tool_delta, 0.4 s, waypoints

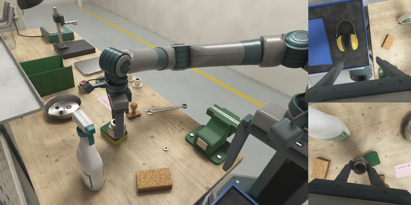R -89 515 507, -1 100 0, -34 0 94, 55. L 231 345 199, 0 100 0, -64 0 76, 128. Camera 597, 5 61 79, 100 -8 0

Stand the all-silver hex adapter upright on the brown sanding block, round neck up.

R445347487501500500490 L499500500500500500500
